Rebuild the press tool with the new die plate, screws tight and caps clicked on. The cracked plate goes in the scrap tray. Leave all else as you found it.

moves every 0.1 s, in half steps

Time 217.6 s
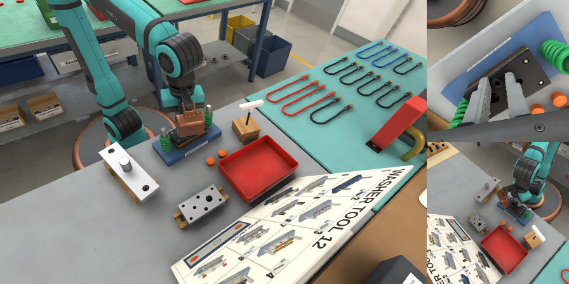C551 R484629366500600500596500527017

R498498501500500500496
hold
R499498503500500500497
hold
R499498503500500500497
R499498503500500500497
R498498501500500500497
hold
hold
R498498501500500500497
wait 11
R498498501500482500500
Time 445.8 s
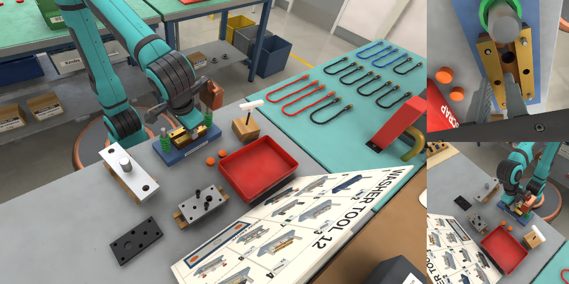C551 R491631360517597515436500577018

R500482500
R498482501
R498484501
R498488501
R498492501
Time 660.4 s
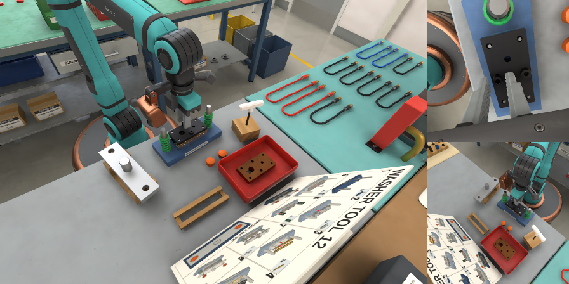C551 R484627366500600500564500423022

R499504503
R498500501
hold
hold
R498498501500500500496
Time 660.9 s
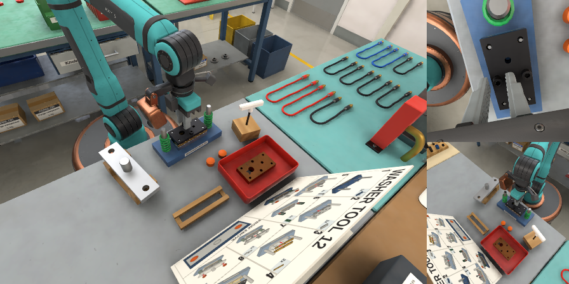C551 R484628366500600500564500423021

hold
R498498501500500500496
hold
R498498501500500500496
hold
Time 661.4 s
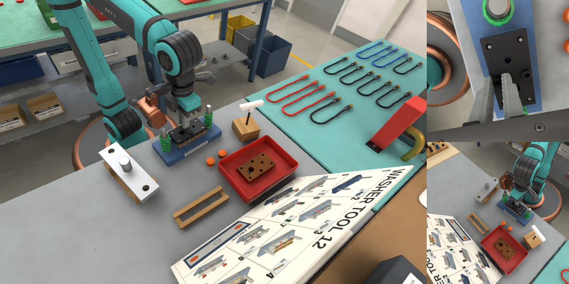C551 R484628366500600500564500423012

R499498503500500500497
hold
R499498503500500500497
hold
R498498501
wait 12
R498498501500502500500
R498498501500514500500
R498498501500526500500
R498498501500536500500
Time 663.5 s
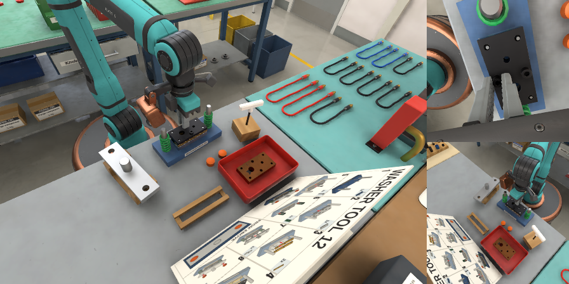C551 R484628366500600500557500418012

R498498501500540500500
R498498501500540500500
R498498501500540500500
R498498501500540500500
R498498501500540500500
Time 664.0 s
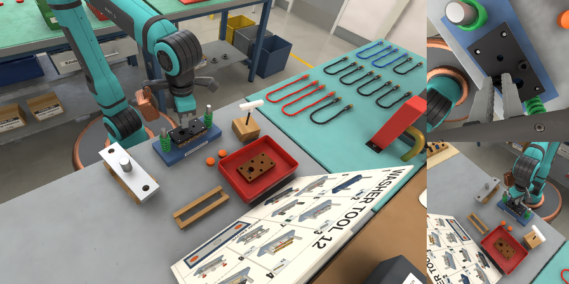C551 R484628366500600500534500406012

R498498501500540500500
R498498501500540500500
R498498501500540500500
R498498501500540500500
R498498501500540500500
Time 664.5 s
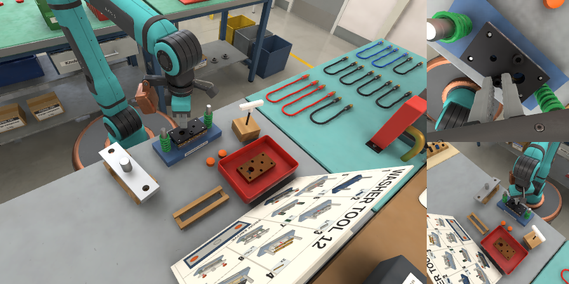C551 R484628366500600500503500400012

R498498501500540500500
R500498500500536500500
R500498500500526500500
hold
hold
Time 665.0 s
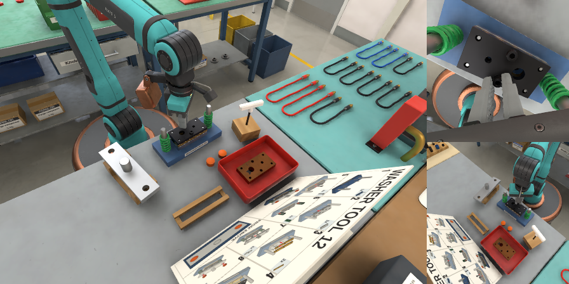C551 R484628366500600500483500401012

hold
R498498501500500500508
hold
hold
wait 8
R499498503500494500500
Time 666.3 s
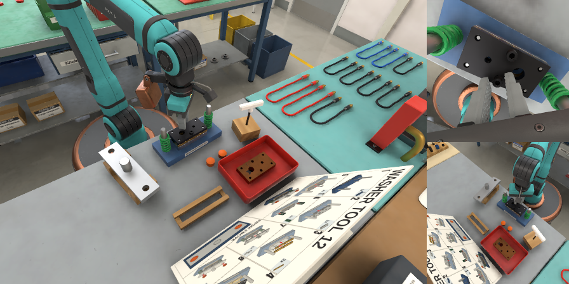C551 R484628366500600500482500402020

R499498503500472500500
R499498503500446500500
R500498500500428500500
R500498500500422500500
R500498500500420500500
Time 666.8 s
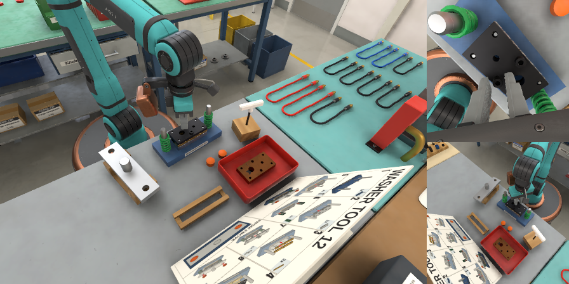C551 R484628366500600500523501403020

R498498501499420498500
R499498503499420498500
R499498503499420498500
R499498503500420500500
R498498501500420500500
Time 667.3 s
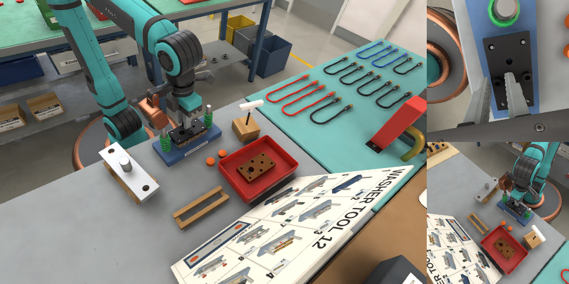C551 R484628366500600500573500432020

R498498501500420500500
R498498501500420500500
R498498501499420498500
R498498501499420498500
R497498502499420498500
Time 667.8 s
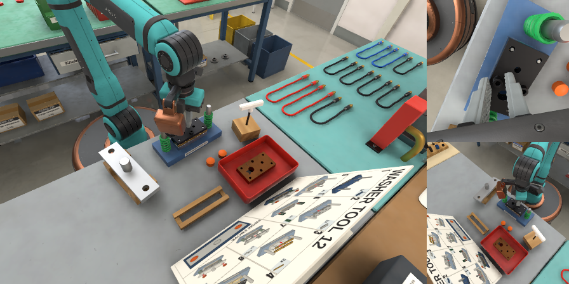C551 R484628366500600500599500483020

R497498502500420500500
R498498501500420500500
R498498501500420500500
R498498501500420500500
R498498501499420498500
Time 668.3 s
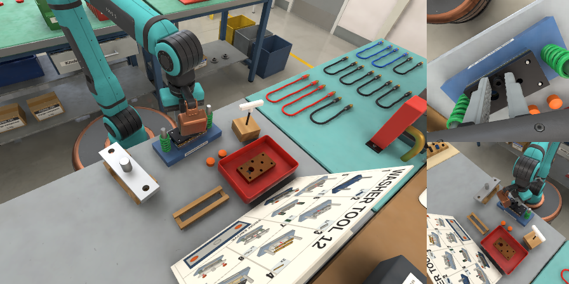C551 R484628367500600500592500540020

R499498503499420498500
R499498503499420498500
R499498503500422500500
R500498500500422500500
R500498500500420500500
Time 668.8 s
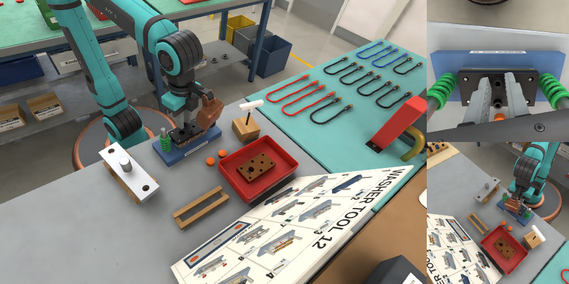C551 R484628367500600500555500584020

R500498500500420500500
R498498501500426500500
R498498501500448500500
hold
hold
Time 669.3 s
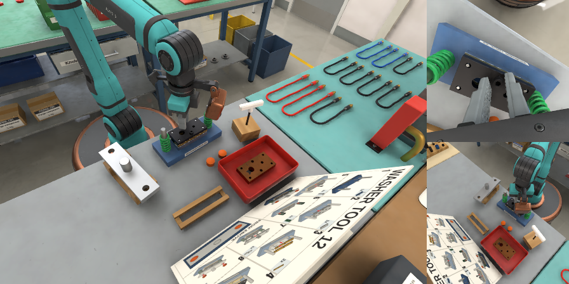C551 R484628367500600500517500598020

hold
hold
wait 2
R499498503500500500496
hold
R499498503500500500496
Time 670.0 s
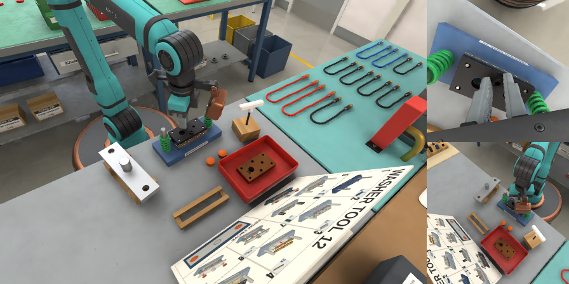C551 R484628367500600500517500598013

hold
R498498501500500500497
hold
R498498501500500500497
R498498501500500500497
R498498501500500500497
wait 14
R499498503500508500500
R498498501500536500500
R498498501500568500500
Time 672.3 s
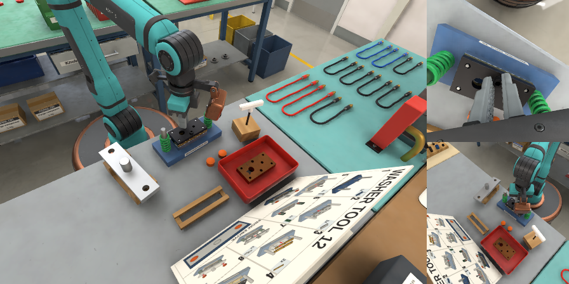C551 R484628367500600500522500597012

R498498501500592500500
R498498501500602500500
R499498503500604500500
R499498503500604500500
R499498503500604500500
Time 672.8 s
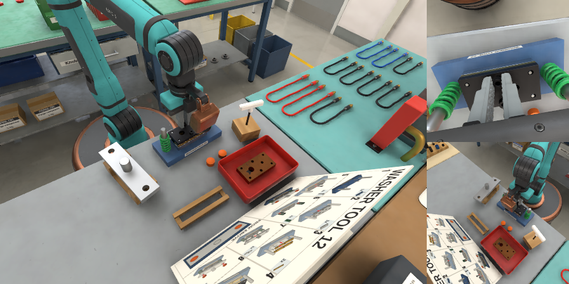C551 R484628367500600500580500560012

R499498503500602500500
R498498501500602500500
R498498501500602500500
R498498501500604500500
R498498501500604500500
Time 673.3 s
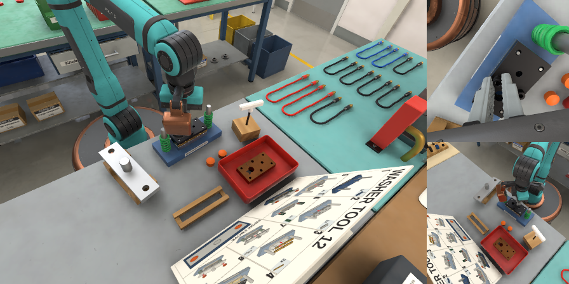C551 R484628366501600500599499490012

R498498501500604500500
R498498501501602502500
R499498503501602502500
R499498503501602502500
R499498503500604500500
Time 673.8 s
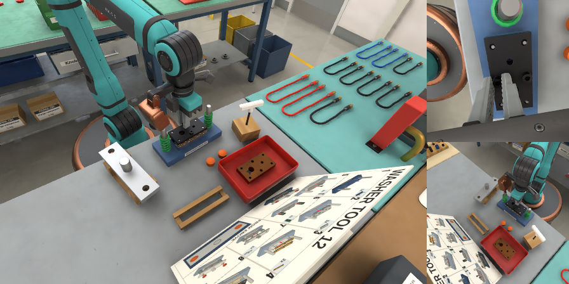C551 R484628366500600500566500425012

R498498501500604500500
R500498500500604500500
R498498501501602502500
R498498501501596502500
R498498501500566500500
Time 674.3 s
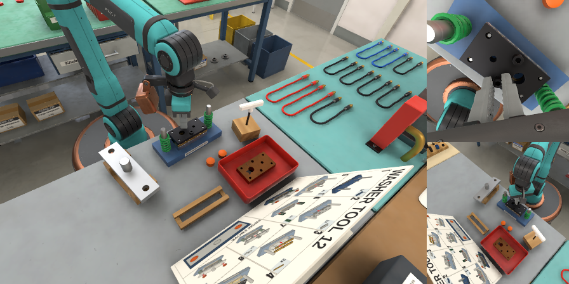C551 R484628366500600500498500400012

R498498501500534500500
hold
hold
R498498501500500500500
R498498501500500500508
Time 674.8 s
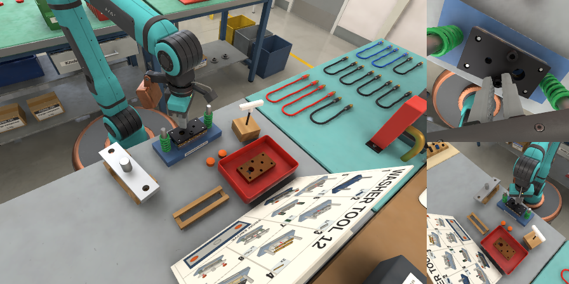C551 R484628366500600500482500402012

hold
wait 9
R499498503500494500500
R499498503500472500500
R499498503500446500500
R498498501500428500500
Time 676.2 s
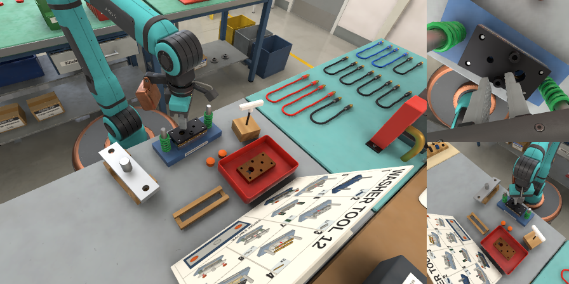C551 R484628366500600500490500400020

R498498501500422500500
R498498501499420498500
R498498501499420498500
R498498501499420498500
R498498501500420500500
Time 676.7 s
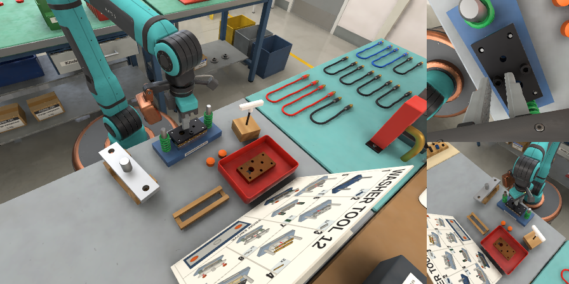C551 R484628366500600500550500413020

R500498500500420500500
R501498502500420500500
R499498503500420500500
R499498503500420500500
R498498501499420498500
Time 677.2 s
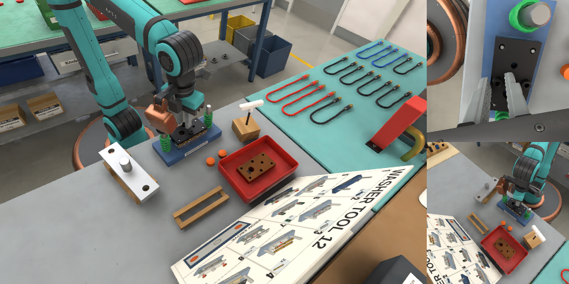C551 R484628366500600500590500455020

R498498501499420498500
R498498501499420498500
R498498501500420500500
R498498501500420500500
R498498501500420500500
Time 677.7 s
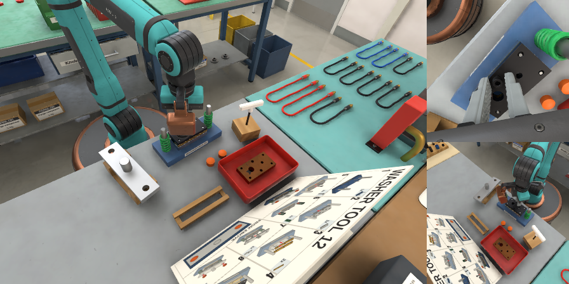C551 R484628366500600500599500512020

R498498501499420498500
R498498501499420498500
R498498501499420498500
R498498501500422500500
R498498501500422500500
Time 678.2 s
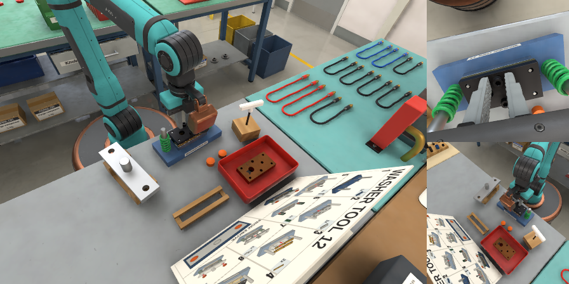C551 R484628367500600500576500565020

R499498503500420500500
R499498503500420500500
R499498503500420500500
R498498501500426500500
R498498501500448500500
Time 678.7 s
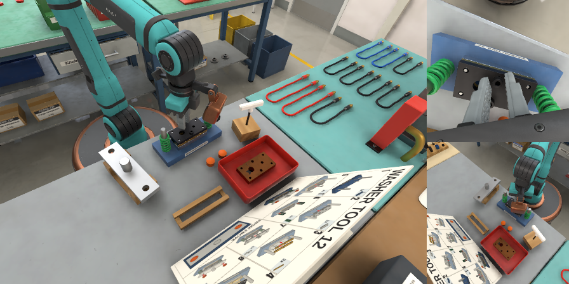C551 R484628367500600500529500596020

hold
hold
hold
hold
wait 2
R498498501500500500496
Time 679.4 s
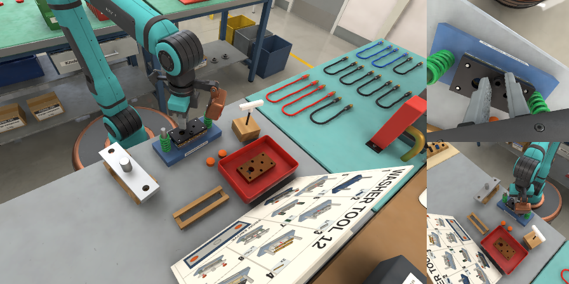C551 R484628367500600500518500598019

hold
R498498501500500500496
hold
R498498501500500500497
hold
R498498501499500498497
hold
